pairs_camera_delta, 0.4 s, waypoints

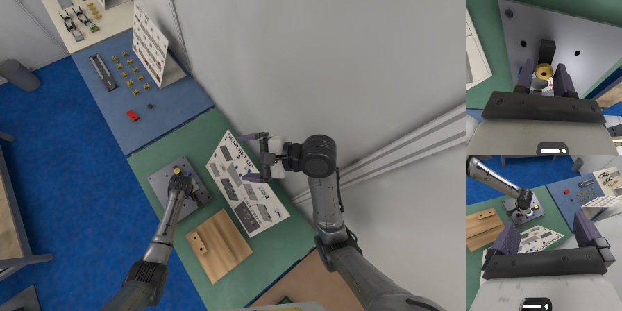R 35 5 507, -87 2 50, -13 -98 -18, 94. L -203 176 915, 1 37 93, -82 53 -20, 37. Base. Camera 989, 0 -36 -93

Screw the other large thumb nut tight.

R: position x=+0 y=+0 z=+0 | L: position x=+1 y=+0 z=+0 rotation rx=-0.2 ry=-18.9 rz=-47.9 | base forward=+0 left=+0 turn_left=+0.0
